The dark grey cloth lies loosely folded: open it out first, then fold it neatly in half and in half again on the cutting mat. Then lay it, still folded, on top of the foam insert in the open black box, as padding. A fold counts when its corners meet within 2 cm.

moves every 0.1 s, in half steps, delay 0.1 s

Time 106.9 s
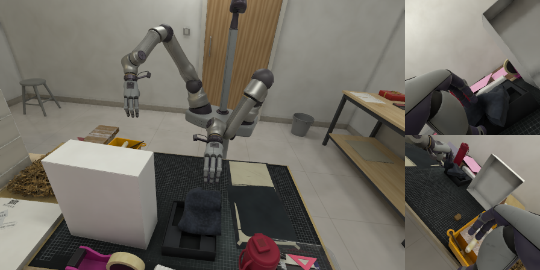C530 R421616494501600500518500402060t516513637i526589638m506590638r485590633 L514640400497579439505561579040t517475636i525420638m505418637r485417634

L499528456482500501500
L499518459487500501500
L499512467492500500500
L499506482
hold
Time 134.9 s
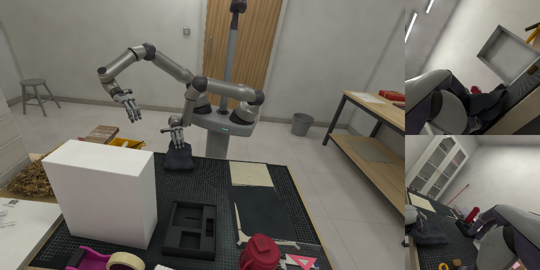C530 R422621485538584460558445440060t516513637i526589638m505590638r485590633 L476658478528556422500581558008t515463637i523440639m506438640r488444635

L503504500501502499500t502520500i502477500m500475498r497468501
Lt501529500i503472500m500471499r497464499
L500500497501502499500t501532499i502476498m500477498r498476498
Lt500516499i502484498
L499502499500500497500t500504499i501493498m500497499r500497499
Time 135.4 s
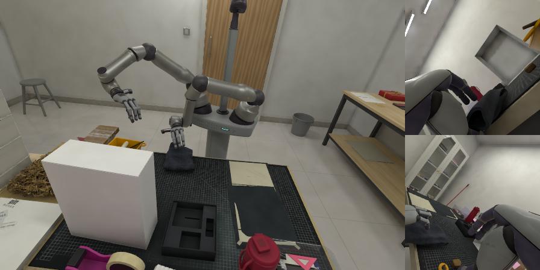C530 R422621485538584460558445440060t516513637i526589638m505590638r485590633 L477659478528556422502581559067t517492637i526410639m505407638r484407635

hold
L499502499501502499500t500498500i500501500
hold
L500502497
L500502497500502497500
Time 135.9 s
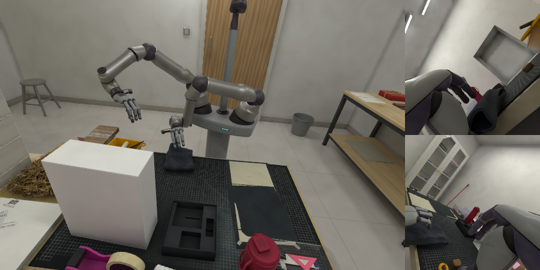C530 R422621485538584460558445440060t516513637i526589638m506590638r485590633 L477659478528556422504580559070t517492636i526406638m506405638r484405634

hold
L499502499
L499502499501500499500
L499502501501502499500
L497502511501504499500
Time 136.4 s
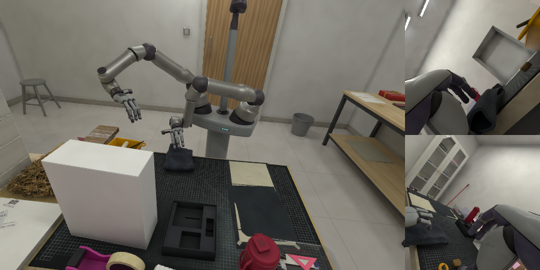C530 R422621485538584460558445440060t516513637i526589638m505590638r485590633 L476660477528556422506580560070t517492636i526406638m506405638r484405634

L494502523503504497500
L494502528503504497500
L494502528503504497500
L494502528503504497500
L493500527503506497500
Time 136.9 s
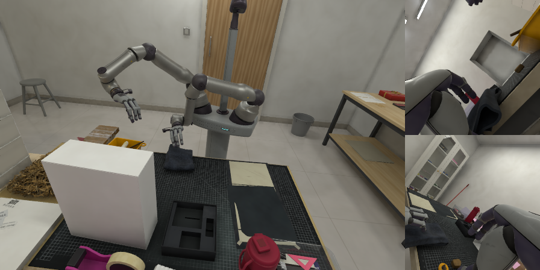C530 R422621485538584460558445440060t516513637i526589638m505590638r485590633 L475661484526557422510578561070t517492636i526406638m506405638r484405634

L494502525
L494502523503504500500
L496500513
L499500504501500499500
hold
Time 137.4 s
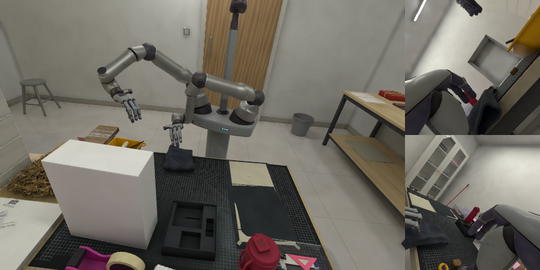C530 R422621485538584460558445440060t516513637i526589638m505590638r485590633 L473661489524559422513577562070t517492636i526406638m505405638r484405634

hold
L497516497494506500500
L493530493489512500500
L494528483486514500500
L494516475486512500500
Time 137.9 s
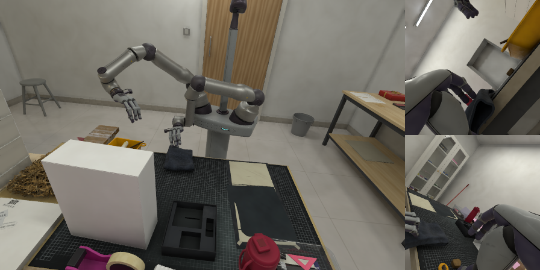C530 R422621485538584460558445440060t516513637i526589638m506590638r485590633 L472665488520554418517580557070t517492636i526406638m506405638r484405634

L497508472492508500500
L497500475494504500500
L499498484
L499500496499502499500
hold
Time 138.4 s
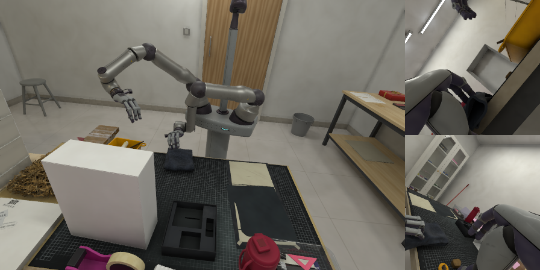C530 R422621485538584460558445440060t516513637i526589638m506590638r485590633 L471666482516549414520583551070t517492636i526406638m506405638r484405634

hold
L503496503501500501500t500496500i500503500m500503500r500502500
L503490506t500494500i500505500m500505500r500505500
L501488504t500494500i500505500m500505500
L501488504t500495500i500505500m500505500r500505500
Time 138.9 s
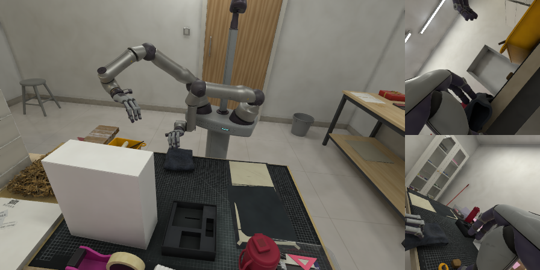C530 R422621485538584460558445440060t516513637i526589638m506590638r485590633 L472665483515549414520583551062t517488636i526410638m505409638r485408634

L501488504t500495500i500505500m500505500r500505500
L501488504i500505500m500505500r500505500
L501490504t500496500i500505500m500505500r500505500
L501488504t500497500i500505500m500505500r500505500
L501488504t500497500i500505500m500505500r500506500
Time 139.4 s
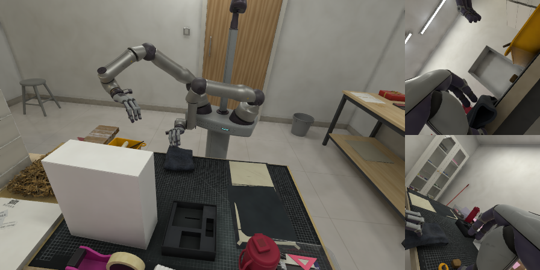C530 R422621485538584460558445440060t516513637i526589638m505590638r485590633 L472661484515549414521583551048t517481636i525417638m505416638r485415634

L501488504t500497500i500505500m500505500r501506500
L501488504t500497500i500505500m500505500r501506500
L500490503t500496500i500505500m500505500r501506500
L500494503i500505500m500505500r501506500
L503500503t499496500i500505500m500505500r501506500
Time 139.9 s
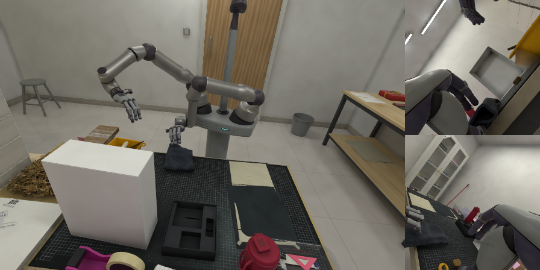C530 R422621485538584460558445440060t516513637i526589638m505590638r485590633 L472658485515549414520583551036t517477636i525425638m506424638r486425634

L503502503t499496500i500505500m500505500r501506500
L500502503t500496500i500505500m500505500r501506500
L500502503t500496500i500505500m500505500r501506500
L500504503t500496500i500505500m500505500r501506500
L501502501t500496500i500505500m500505500r501506500
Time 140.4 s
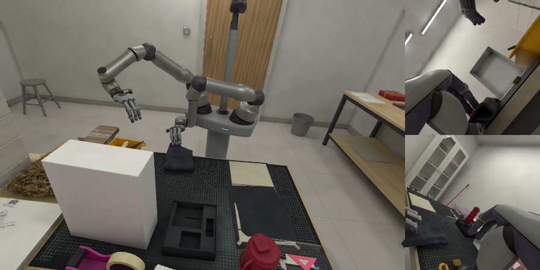C530 R422621485538584460558445440060t516513637i526589638m505590638r485590633 L473659486515549414521583551023t517472637i524433638m505432638r487434634

L501500501t500495500i500505500m500505500r501506499
L501498501t500495500i500505500m500505500r501506499
Lt500495500i500505500m500505500r501506500
L500498500t500495500i499505500m500505500
L500494497t500495500i499506500m500505500r500505500
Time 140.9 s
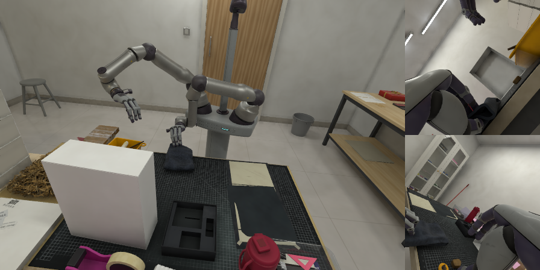C530 R422621485538584460558445440060t516513637i526589638m506590638r485590633 L473659486515549414520583551009t517465637i523440638m505440638r488444634

L501478493501500501500t500494500i499506499m500505500
L504462490504502504500t500493500i499507499m500506500
L504456487506502506500t500495499i500504499m500501499
L503454486504502504500t502481494i499512496m500506497
L503456489504500504500t503467487i498520491m500510494
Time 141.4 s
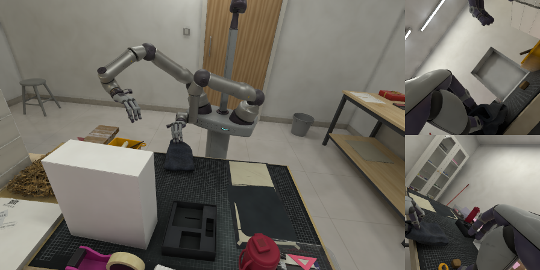C530 R422621485538584460558445440060t516513637i526589638m506590638r485590633 L473651484513552416518582554004t516464638i523443639m506443639r488448634

L504460490504500504500t505459481i498525488m500514493
L501476493
hold
hold
Li498525488
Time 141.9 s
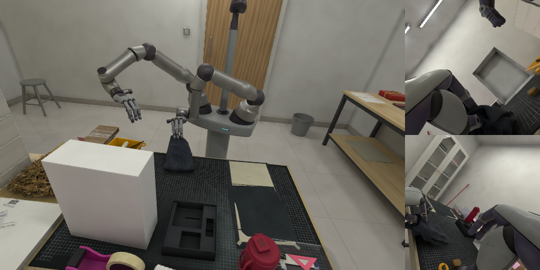C530 R422621485538584460558445440060t516513637i526589638m505590638r485590633 L474644482512554417517581555001t516461637i523444638m506444639r488448634

hold
hold
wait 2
L503474494501502504500
L507446487503502506500
L510436484503502506500
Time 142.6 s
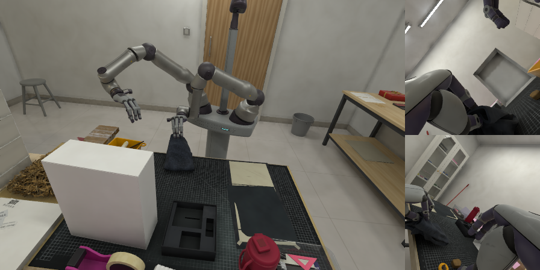C530 R422621485538584460558445440060t516513637i526589638m505590638r485590633 L474640481510555417516582556001t516462637i523444638m506444639r488448634

L507436484503502508500
L507436484503502508500
L510436484503500506500
L509442486503500506500
L506454489501502507500
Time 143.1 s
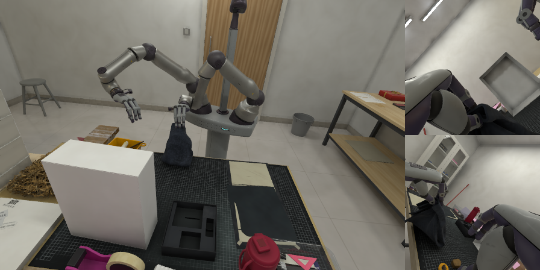C530 R422621485538584460558445440060t516513637i526589638m505590638r485590633 L476623477505558419511581558001t516462637i523444638m506444639r488448634

L503474494
hold
hold
hold
hold
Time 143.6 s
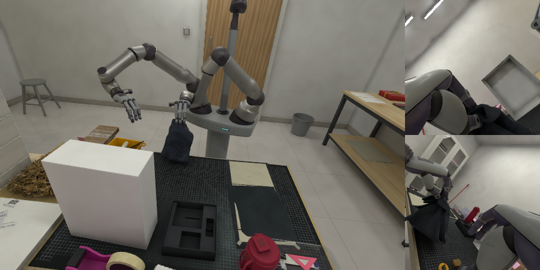C530 R422621485538584460558445440060t516513637i526589638m506590638r485590633 L477618476503558419510581558001t516462637i523444638m506444639r488448634

L500498500
hold
hold
hold
hold
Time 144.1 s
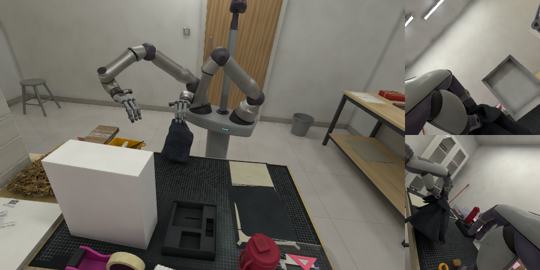C530 R422621485538584460558445440060t516513637i526589638m505590638r485590633 L477618476503558419510581558001t516462637i523444638m505444639r488448634

hold
hold
hold
L506486480503500503500
L511470460503502506500
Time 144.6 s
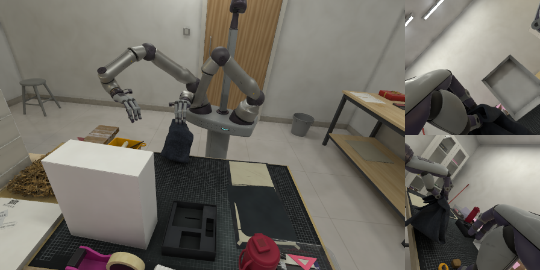C530 R422621485538584460558445440060t516513637i526589638m505590638r485590633 L477618475503558419510581558001t516462637i523444638m505445639r488448634

L514464452503502506500
L514464452504502507500
L514464455503502508500
L514466458503502506500
L511470463503502506500
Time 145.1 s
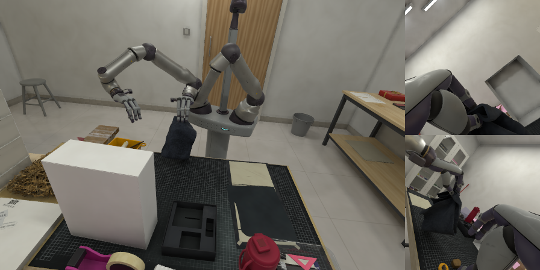C530 R422621485538584460558445440060t516513637i526589638m505590638r485590633 L480608462498561421505579561001t516462637i523444638m505445639r488448634

L509476472503502506500
L504486484
hold
hold
hold
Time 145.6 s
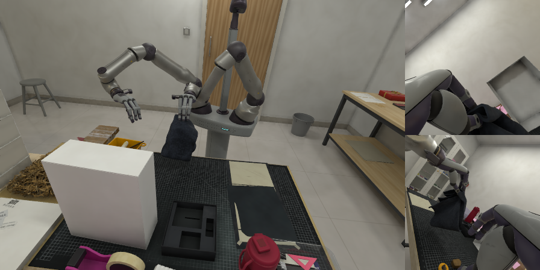C530 R422621485538584460558445440060t516513637i526589638m506590638r485590633 L482604457496562422504578562001t516462637i523444638m506445639r488448634

hold
hold
hold
hold
hold
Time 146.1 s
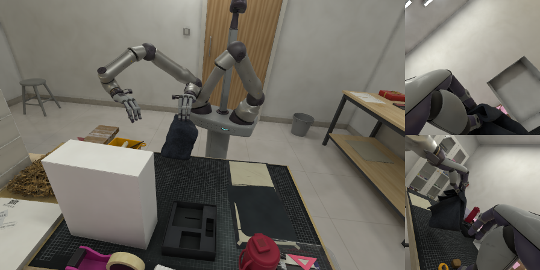C530 R422621485538584460558445440060t516513637i526589638m506590638r485590633 L482604457496562422504578562001t516462637i523444638m505445639r488448634

hold
hold
hold
hold
hold
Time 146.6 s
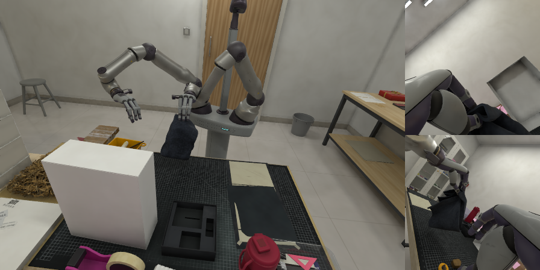C530 R422621485538584460558445440060t516513637i526589638m506590638r485590633 L482604457496562422504578562001t516462637i523444638m505445639r488448634

hold
hold
hold
hold
hold
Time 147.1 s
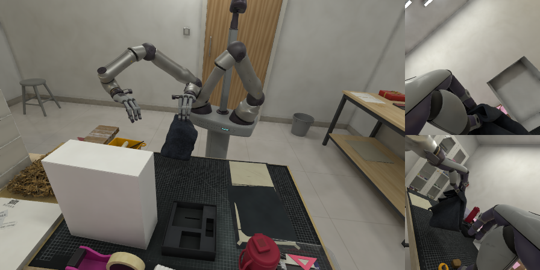C530 R422621485538584460558445440060t516513637i526589638m505590638r485590633 L482604457496562422504578562001t516462637i523444638m505445639r488448634

hold
hold
hold
hold
hold
hold
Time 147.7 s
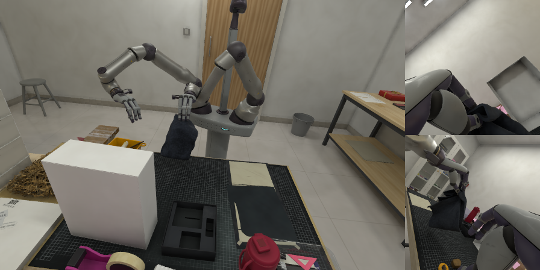C530 R422621485538584460558445440060t516513637i526589638m506590638r485590633 L482604457496562422504578562001t516462637i523444638m505445639r488448634

hold
hold
hold
hold
hold
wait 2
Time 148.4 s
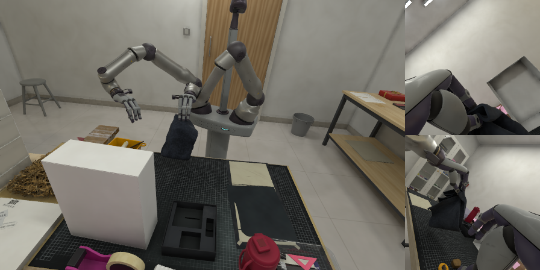C530 R422621485538584460558445440060t516513637i526589638m506590638r485590633 L482604457496562422504578562001t516462637i523444638m505445639r488448634

hold
hold
hold
hold
hold
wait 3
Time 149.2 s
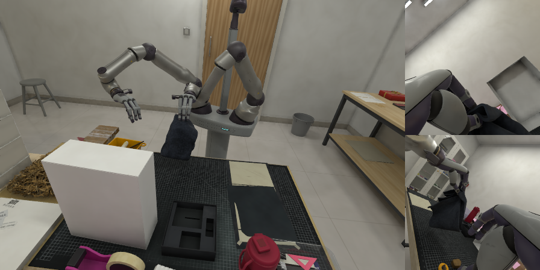C530 R422621485538584460558445440060t516513637i526589638m506590638r485590633 L482604457496562422504578562001t516462637i523444638m506445639r488448634

hold
hold
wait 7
R523510506489492494500t500496500i500504500m500503500r500504500
R545520514477486489500t500493500i501507500m500507500r499507500
R551526517472486486500t500493500
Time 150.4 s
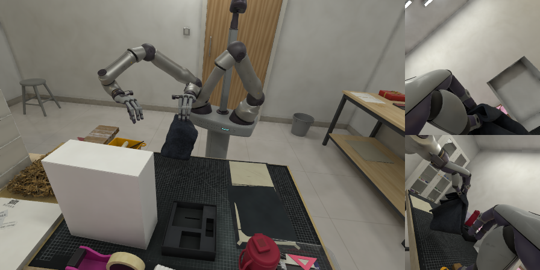C530 R426623486542580457559440445064t516511637i526592638m506592638r484592633 L482604457496562422504578562001t516462637i523444638m505445639r488448634

R551524517472486486500
R555526516473484484500
R557526514473484484500i500501500
R558526510473484484500
R562522506472484486500
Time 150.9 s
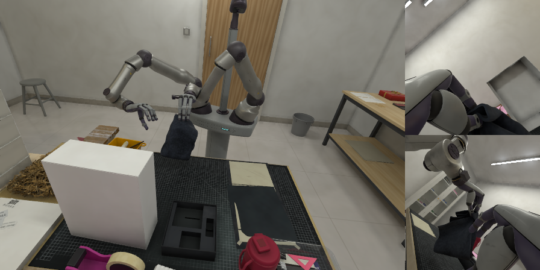C530 R441629490558560446555421472075t516506637i527597638m506597638r484597633 L482604457496562422504578562001t516462637i523444638m506445639r488448634

R566520499476486487500
R571518492480490491500
R576514483484492496500
R579510478489492497500
R578508476489492497500
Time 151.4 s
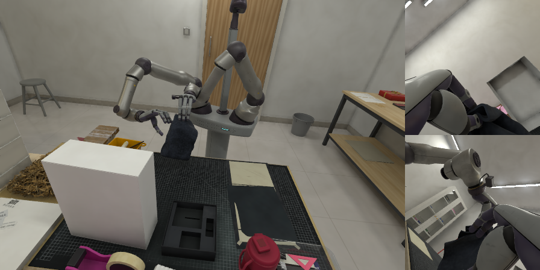C530 R461633487569544442550413494075t516506637i527597638m505597638r484597633 L482604457496562422504578562001t516462637i523444638m505445639r488448634

R574506475489494497500
R568508475492496497500
R561506479492496497500
R547504485493496499500
R534504489494496500500
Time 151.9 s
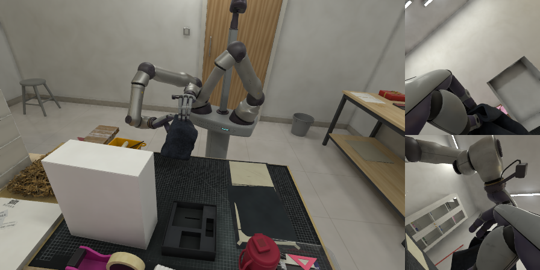C530 R480634481573536442547412504075t516506637i527597638m505597638r484597633 L482604457496562422504578562001t516462637i523444638m505445639r488448634

R518502493
hold
R500500500
hold
R501500499t500502500i500498500m500497500r500496500
R509504489t500504500i500495500m500495500r501494500
R516506479m500495500
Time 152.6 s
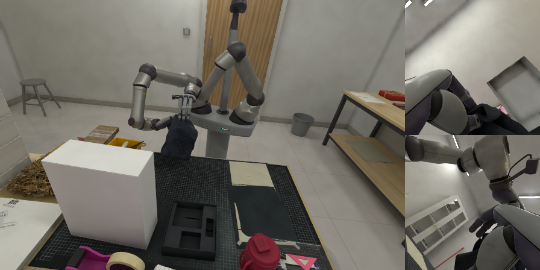C530 R484634480573535442548412507074t516506637i527597638m505597638r484596633 L482604457496562422504578562001t516462637i523444638m505445639r488448634

R518508476t500504500i500496500m500496500
R518508476500502500500t500503500
R520508475t500507500i500496500m500498500r500495500
R520506475t500501500i500499500m500499500r500500501
R518506476t500505500i500496500m500497500r500497500
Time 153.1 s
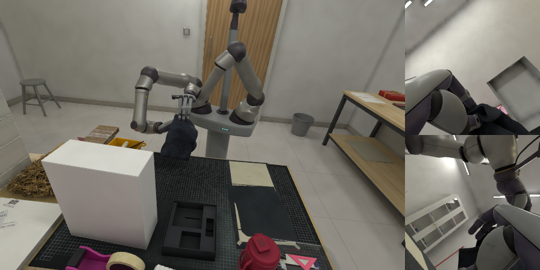C530 R489637473573535442547412506060t517513637i526590638m505590638r485589633 L482604457496562422504578562001t516462637i523444638m506445639r488448634

R517506480t500499500i500501500m500501500r500502500
R511504489m500501500
hold
Rr500501500
Rt500499500
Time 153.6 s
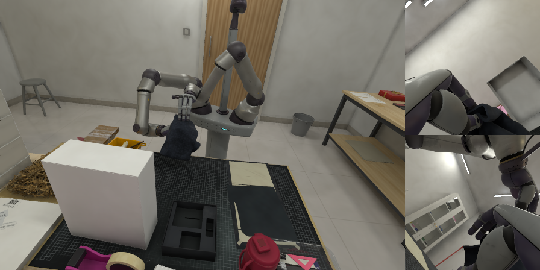C530 R492638469573535442547412506061t517513637i526590638m505591638r485590634 L482604457496562422504578562001t516462637i523444638m506445639r488448634

hold
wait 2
Rr500497500
Rr501491501
Rr501490500
Rr501485497
